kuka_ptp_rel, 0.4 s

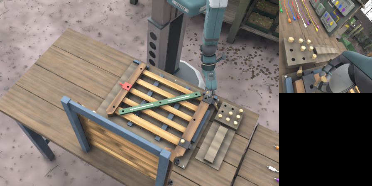R joints 40 44 122 -23 -1, 451 -309 114, 0 -1 -100, 77 -64 0, 10, tips 15 35 124, 24 60 125, 6 60 125. Torso joints 797. Base. Camera 787 -1114 1397, -38 37 -85, 70 72 0

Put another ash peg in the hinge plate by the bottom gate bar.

PTP_REL {A1 0.10, A2 2.23, A3 -1.07, A4 -1.15, A5 -0.08}
GRIP(0.0)
SET_thumb({thumb_x -0.9, thumb_y -5.7, thumb_z 1.2})
SET_index({index_x 0.8, index_y 2.2, index_z 0.0})
SET_middle({middle_x 0.1, middle_y 2.1, middle_z 0.4})
